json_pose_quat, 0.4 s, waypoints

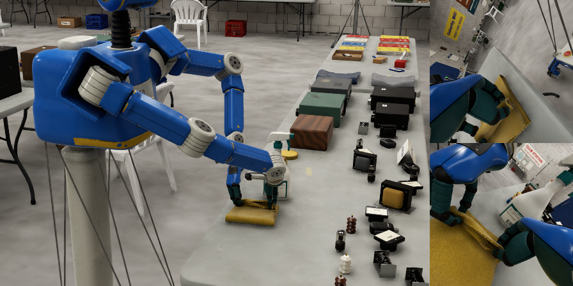R 519 198 776, 0 -1 -100, -9 100 -1, 0, tips 17 41 123, 21 57 124, 5 56 124. L 402 189 776, 29 1 -96, -9 100 -2, 6, tips 15 -39 122, 21 -60 125, 4 -60 125. Base. Camera 909 -1642 1670, -29 90 -33, 95 31 0
{"right": {"position": [0.519, 0.198, 0.776], "rotation": [0.001, 0.047, -0.999, 0.005], "gripper": 0.000, "thumb": [0.017, 0.041, 0.123], "index": [0.021, 0.057, 0.124], "middle": [0.005, 0.056, 0.124]}, "left": {"position": [0.402, 0.189, 0.776], "rotation": [0.148, -0.047, 0.988, -0.004], "gripper": 0.006, "thumb": [0.015, -0.039, 0.122], "index": [0.021, -0.060, 0.125], "middle": [0.004, -0.060, 0.125]}, "base": [0.000, 0.000, 0.000]}

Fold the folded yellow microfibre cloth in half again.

{"right": {"position": [0.520, 0.198, 0.776], "gripper": 0.015, "thumb": [0.015, 0.030, 0.125], "index": [0.021, 0.063, 0.126], "middle": [0.004, 0.064, 0.126]}, "left": {"position": [0.403, 0.188, 0.775], "gripper": 0.016, "thumb": [0.015, -0.030, 0.124], "index": [0.021, -0.064, 0.126], "middle": [0.004, -0.064, 0.126]}}
